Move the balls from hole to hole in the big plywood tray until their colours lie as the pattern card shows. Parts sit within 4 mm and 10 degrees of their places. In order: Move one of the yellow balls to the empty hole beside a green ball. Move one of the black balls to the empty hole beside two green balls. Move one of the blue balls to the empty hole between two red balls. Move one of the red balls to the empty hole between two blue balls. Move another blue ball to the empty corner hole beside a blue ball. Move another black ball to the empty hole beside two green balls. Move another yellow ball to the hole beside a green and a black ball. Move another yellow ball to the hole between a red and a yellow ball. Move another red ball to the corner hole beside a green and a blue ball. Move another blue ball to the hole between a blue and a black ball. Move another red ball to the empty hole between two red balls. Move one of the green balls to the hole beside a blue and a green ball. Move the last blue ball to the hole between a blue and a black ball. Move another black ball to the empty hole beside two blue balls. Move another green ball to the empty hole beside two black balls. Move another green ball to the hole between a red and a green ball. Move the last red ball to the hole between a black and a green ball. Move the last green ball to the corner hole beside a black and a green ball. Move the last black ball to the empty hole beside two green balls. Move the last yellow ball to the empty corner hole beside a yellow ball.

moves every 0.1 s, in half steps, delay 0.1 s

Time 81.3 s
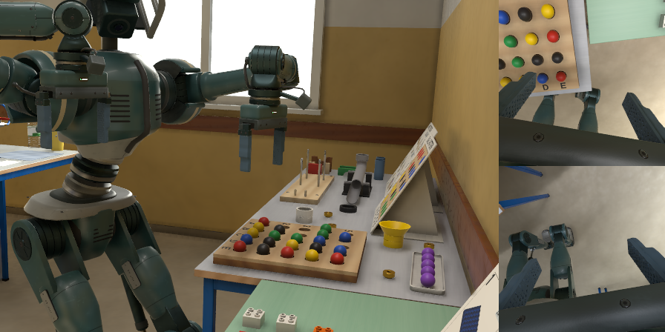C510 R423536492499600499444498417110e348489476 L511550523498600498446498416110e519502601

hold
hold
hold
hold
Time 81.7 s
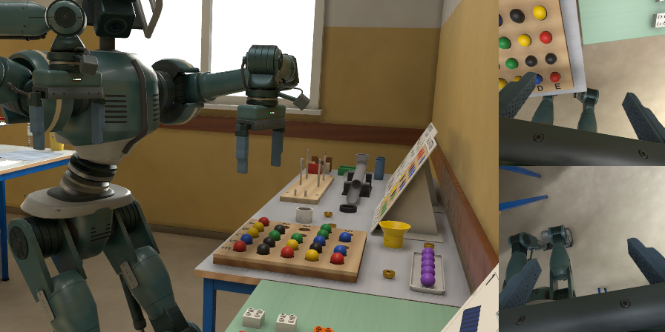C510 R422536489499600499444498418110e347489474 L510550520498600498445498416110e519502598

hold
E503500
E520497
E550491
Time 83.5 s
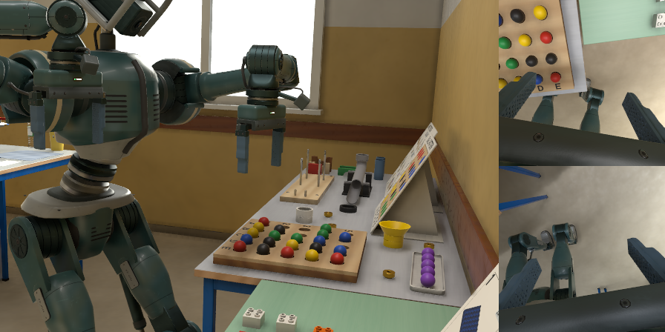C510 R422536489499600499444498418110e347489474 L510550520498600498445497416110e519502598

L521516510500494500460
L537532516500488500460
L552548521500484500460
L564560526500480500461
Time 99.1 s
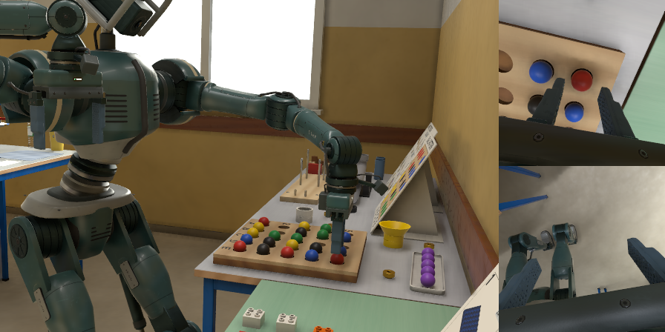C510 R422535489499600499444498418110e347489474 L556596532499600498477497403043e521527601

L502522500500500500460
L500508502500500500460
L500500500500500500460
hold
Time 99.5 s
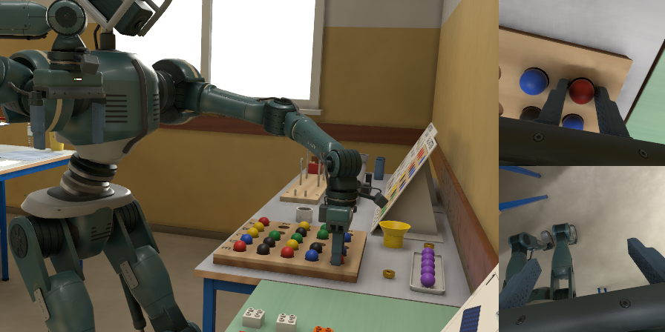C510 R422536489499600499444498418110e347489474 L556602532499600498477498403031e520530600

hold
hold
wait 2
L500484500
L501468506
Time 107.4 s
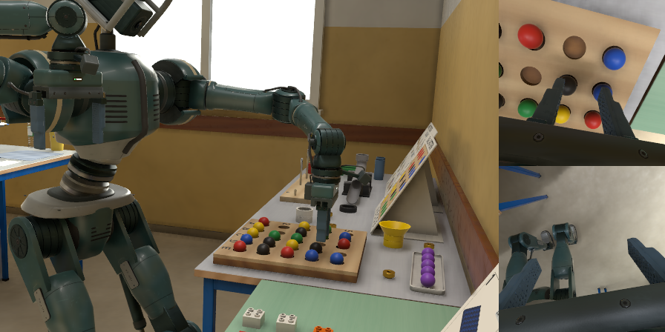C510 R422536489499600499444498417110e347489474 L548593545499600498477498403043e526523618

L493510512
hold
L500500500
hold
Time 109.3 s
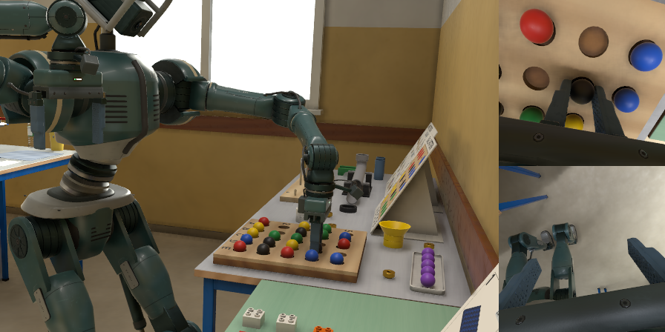C510 R422536489499600499444498418110e347489474 L546602549498600498477498403027e526526621

L511460537
L518468561
L520500561
L515532546500500500500
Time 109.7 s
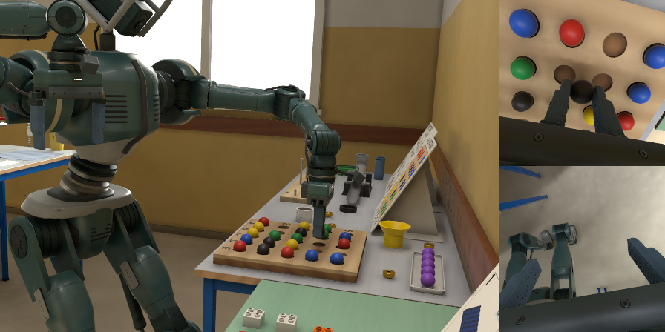C510 R422535489499600499444498417110e347489474 L549594558499600498477497403027e527523629

L505542523
L501530506
L498516500
hold
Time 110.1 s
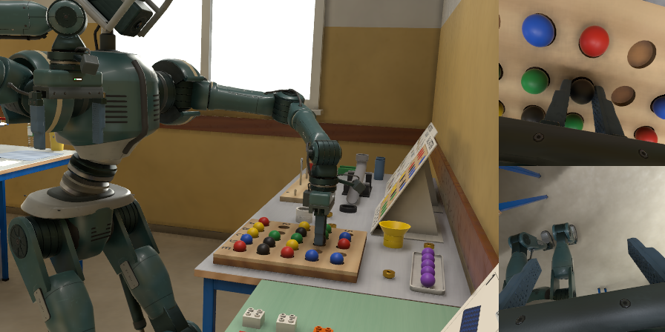C510 R422536489499600499444498418110e347489474 L550602562499600498477498403027e527525634

L500500500
hold
L500500500500500500514
L500500500500500500511
hold
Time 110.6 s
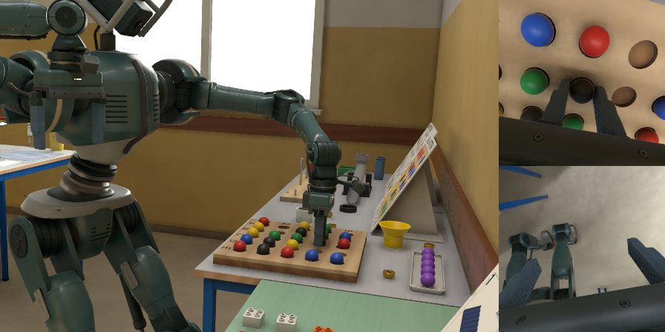C510 R422536489499600499444498418110e347489474 L550602562499600498477498403035e527526634

hold
hold
hold
L500482500500500500505
L495464497
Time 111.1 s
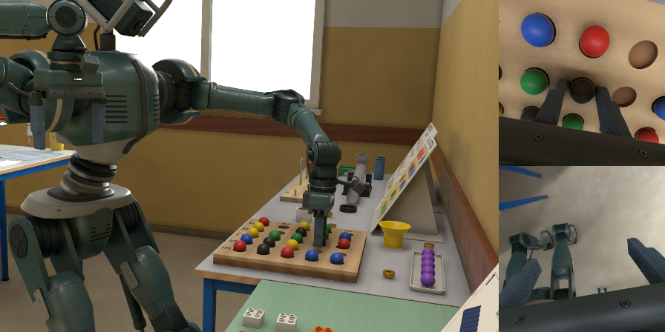C510 R422536489499600499444498418110e347489474 L550602562499600498477498403038e527526634

L469454482
L441458466
L431476459
L437496459e501496467
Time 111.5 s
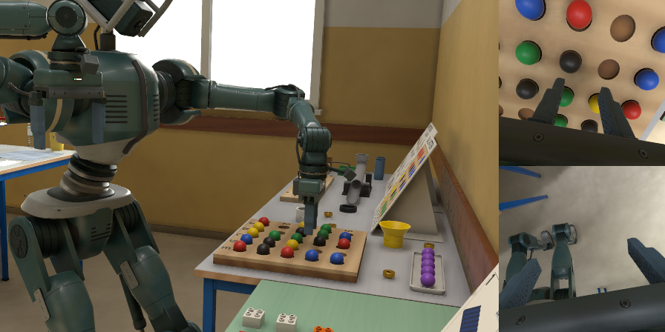C510 R422536489499600499444498418110e347489474 L542593558499600498477497403043e527522633

L455512474e500500473
L473516488
L488510494
hold
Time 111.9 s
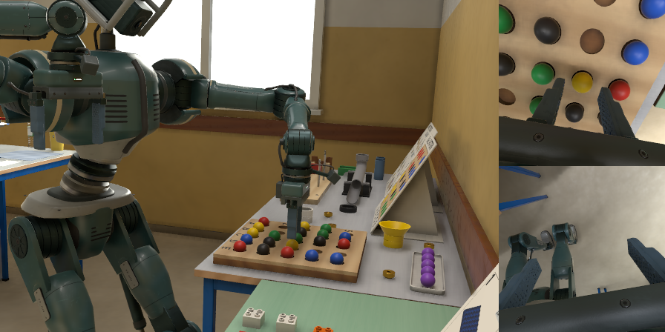C510 R422536489499600499444498417110e347489474 L533595553499600498477498403043e527522628

hold
hold
L498520500
L496540501
L499536502
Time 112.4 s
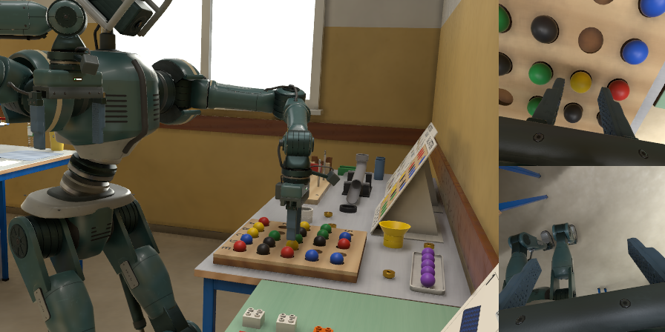C510 R422535489499600499444498418110e347489474 L533596552499600498477498403043e527523627

L500520502500500500460
L500508500500500500460
L500502500500500500461
hold
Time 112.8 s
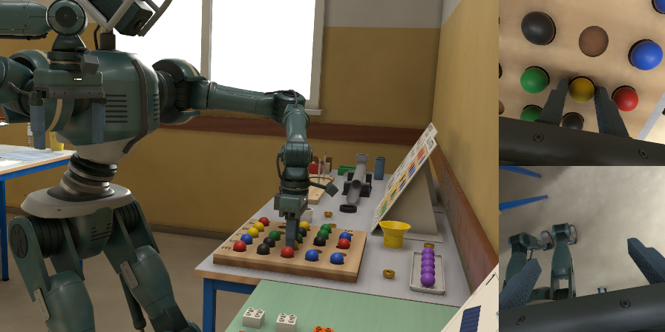C510 R422535489499600499444498418110e347489474 L533602553499600498477498403030e527526626

hold
hold
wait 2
L500484500
L499466506
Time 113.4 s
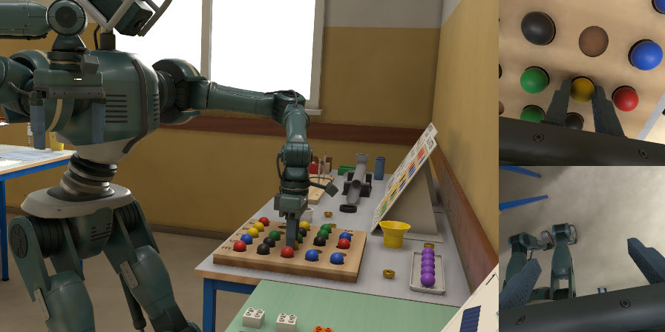C510 R422536489499600499444498418110e347489474 L533602553499600498477498403028e527526626

L495452530
L486450557
L484464582
L482488599
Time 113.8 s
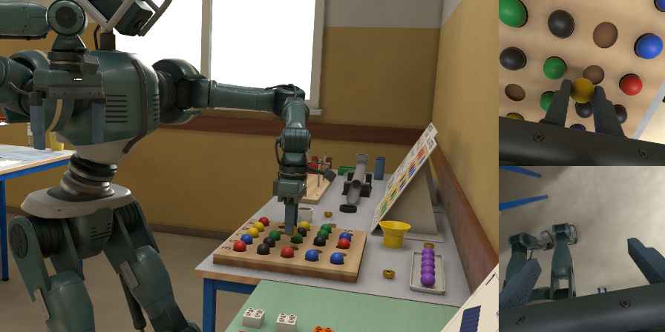C510 R422536489499600499444498417110e347489474 L531593559499600498477498403027e527521634

L482512599
L485526586
L489540560
L493544532
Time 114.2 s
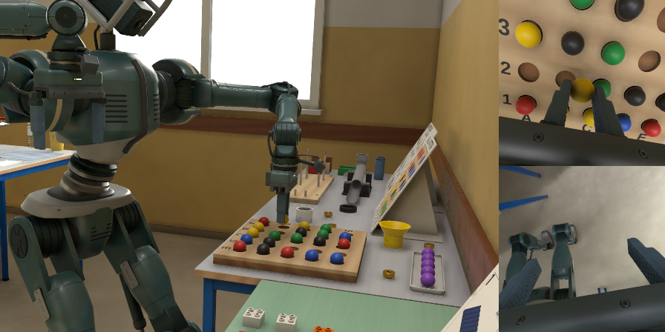C510 R422536489499600499444498418110e347489474 L528593579499600498477497403027e523521654

L497538513
L499526502e501502498
L500514498
hold
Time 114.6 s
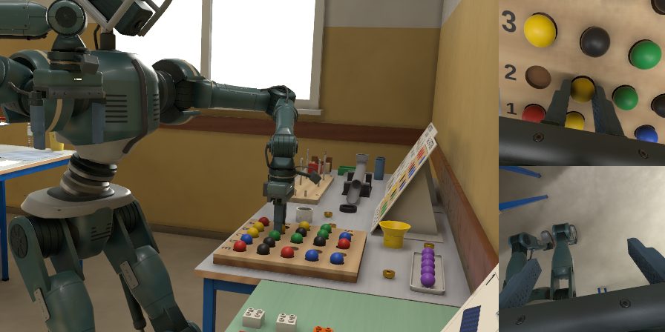C510 R422535489499600499444498418110e347489474 L527601584499600498477498403027e522523657

L500502500
hold
L500502500500500500515
L500502500500500500511
hold
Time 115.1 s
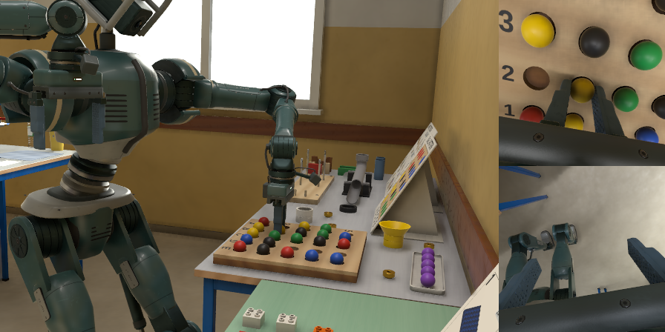C510 R422536489499600499444498417110e347489474 L527602583499600498477498403029e522523656

hold
hold
hold
L500482500500500500505
L495464495
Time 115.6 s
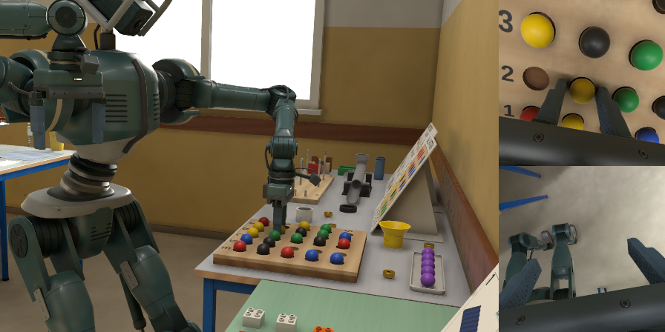C510 R422536489499600499444498418110e347489474 L527602583499600498477498403038e522523656

L469456481
L441460468
L430478463
L439500465
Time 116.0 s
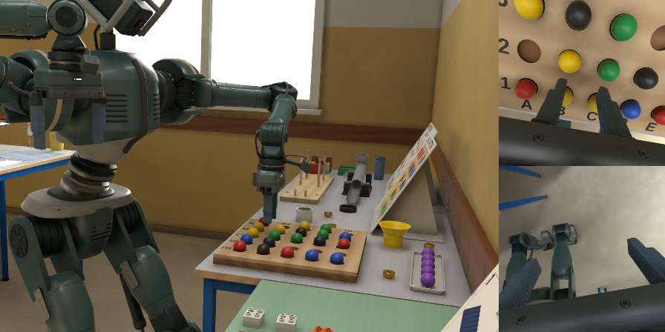C510 R422536489499600499444498418110e347489474 L518593579499600498477498403042e523521654

L457510475
L474512485
L488508494
hold
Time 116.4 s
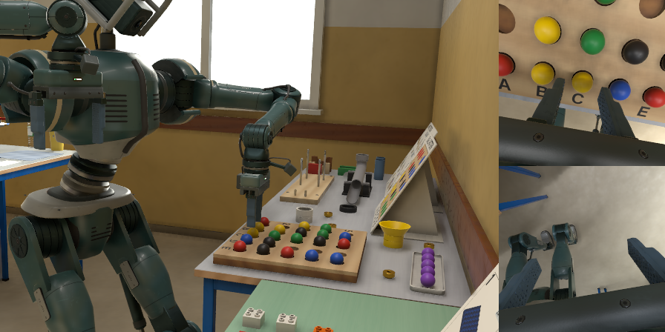C510 R422536489499600499444498418110e347489474 L510595574499600498477498403043e525523646

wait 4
L500502502
hold
L500500500
hold
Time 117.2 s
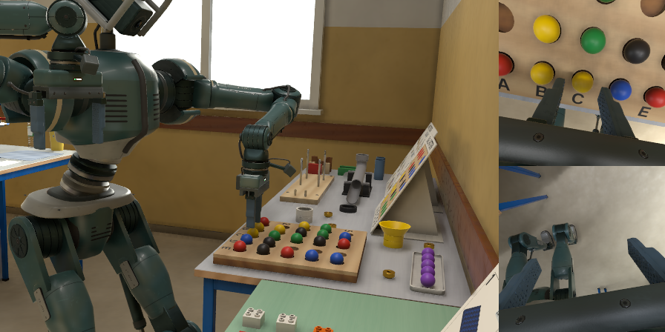C510 R422536489499600499444498418110e347489474 L510595574499600498477498403043e525523646

L500504500
L500520500e501502498
L498538499e502510489
L498534499
L498520500500500500460
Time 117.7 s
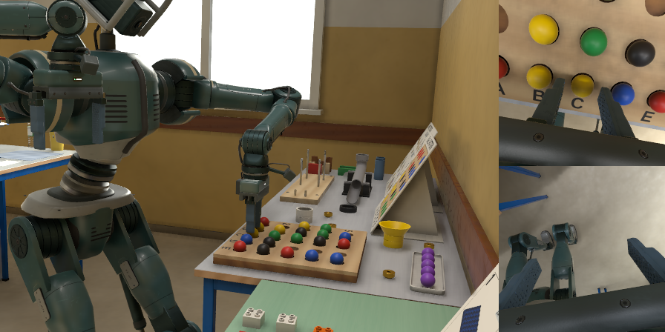C510 R422536489499600499444498418110e347489474 L510599574499600498477498403043e526524645

L500506500498500500460
L500500500500500500460
L500498500500500500466
hold
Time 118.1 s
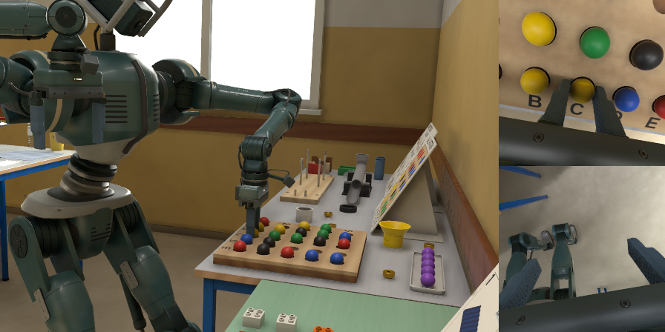C510 R422535489499600499444498418110e347489474 L510602574499600498477498403029e526525644

hold
hold
hold
L502486500
L505470503
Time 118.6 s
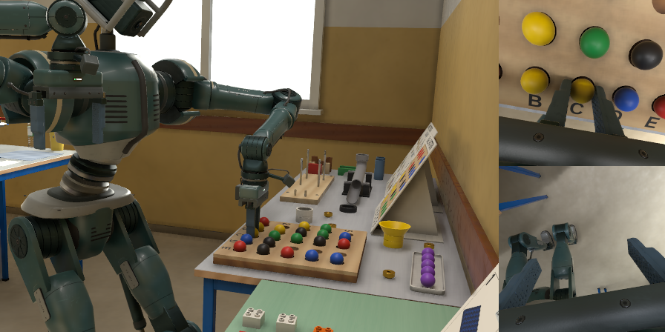C510 R422536489499600499444498418110e347489474 L510601574499600498477497403028e526525645

L520454522
L539450544
L558464563
L568484572
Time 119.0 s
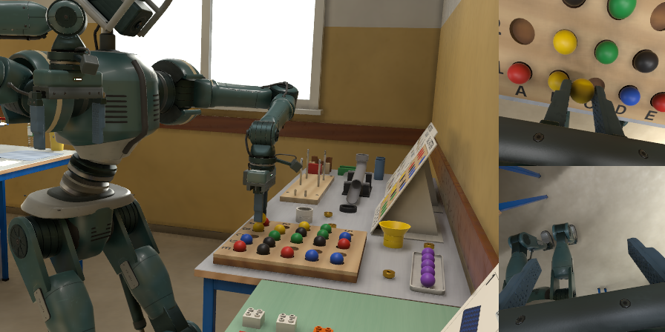C510 R422536489499600499444498417110e347489474 L516592580499600497477497403027e524521652

L568508571
L559526560
L539540544
L520544526
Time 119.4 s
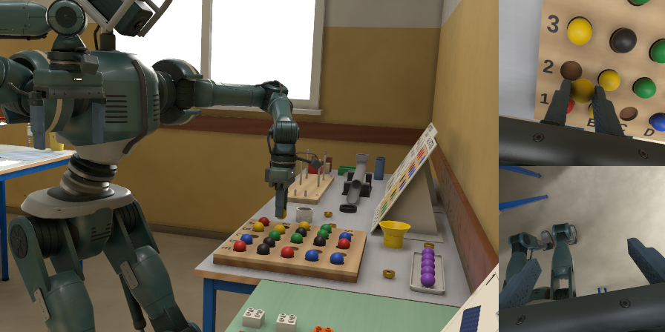C510 R422536489499600499444498418110e347489474 L529595595498600497477497403027e517520668

L507538513
L501524504
L498512500
hold
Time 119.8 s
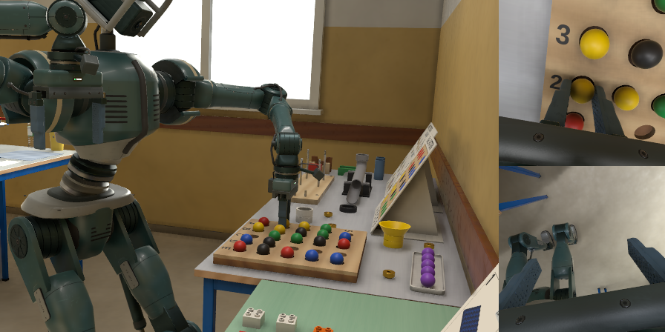C510 R422536489499600499444498418110e347489474 L530602597499600498477497403027e516522669

hold
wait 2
L500500500500500500514
L502500500500500500511
hold
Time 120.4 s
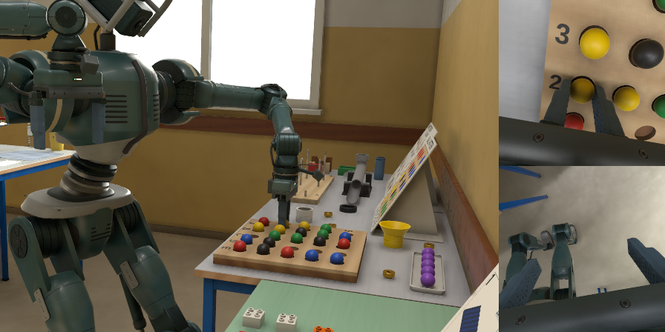C510 R422536489499600499444498418110e347489474 L530602597499600498477497403033e516523669

hold
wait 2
L496478501500500500505e499484504
L491456504e493480514
L461456511
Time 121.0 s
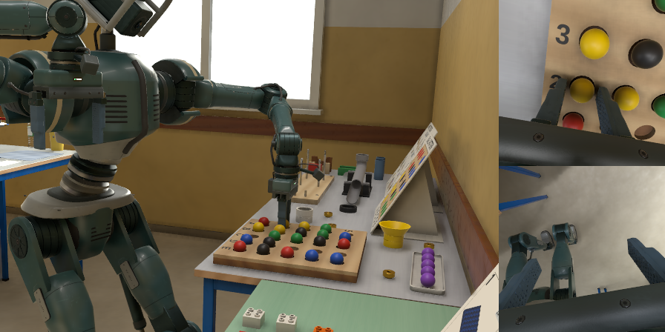C510 R422535489499600499444498418110e347489474 L530600597499600498477497403042e516521669

L432472518
L438492516
L461508511
L483510506
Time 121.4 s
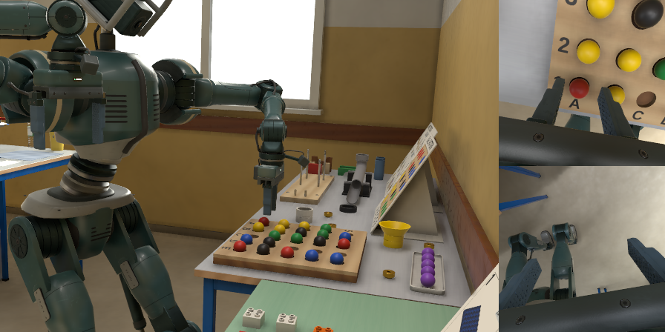C510 R422536489499600499444498417110e347489474 L520594600499600497477497403043e513520675

L494504501
hold
hold
L500522502
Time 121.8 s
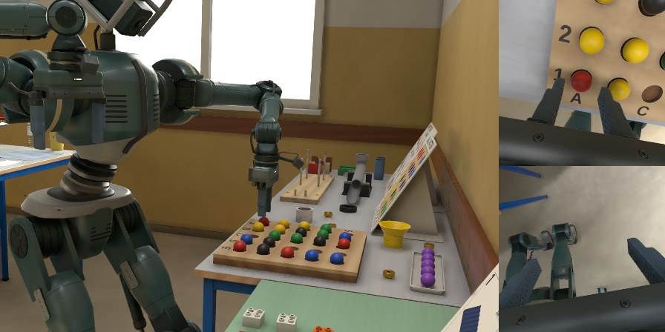C510 R422536489499600499444498418110e347489474 L517595601499600498477497403043e513520675

L499540502
L498536500
L500520500500500500460
L500508500500500500460
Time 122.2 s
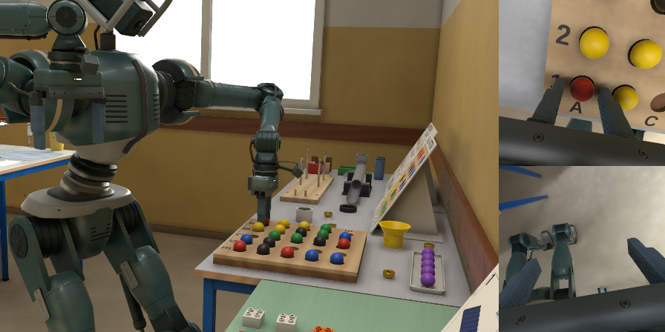C510 R422536489499600499444498418110e347489474 L517601601498600498477497403043e513522674

L500502500500500500460
L500500500500500500465
hold
hold
